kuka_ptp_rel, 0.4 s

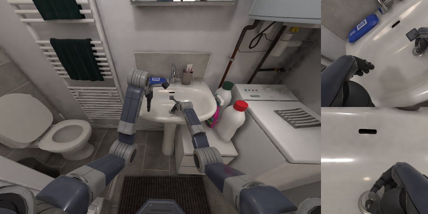R joints -7 50 -2 39 2 -42 43, 749 -78 200, 21 45 -87, 91 -41 1, 5, tips 16 33 124, 16 62 125, 7 45 64, -10 42 58, -21 41 52. L joints -13 55 -5 86 -6 -105 14, 587 79 410, 0 0 -100, -100 0 0, 96, tips 15 12 123, 21 -106 124, 4 -106 125, -13 -107 122, -28 -104 102. Torso joints 499. Camera 117 2 810, 73 2 -68, 3 -100 0

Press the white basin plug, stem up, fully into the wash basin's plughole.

R: PTP_REL {A1 -0.15, A2 -0.30, A3 0.00, A4 -0.71, A5 -0.14, A6 0.97, A7 0.19}
R: GRIP(0.0)
R: SET_thumb({thumb_x 0.6, thumb_y 8.7, thumb_z -2.2})
R: SET_index({index_x 1.2, index_y -8.5, index_z -2.8})
R: SET_ring({ring_x 0.4, ring_y 1.0, ring_z -0.6})
R: SET_little({little_x -0.3, little_y 1.3, little_z -1.0})
L: PTP_REL {A1 0.02, A2 0.05, A3 0.02, A4 -0.22, A5 0.03, A6 0.12, A7 -0.01}
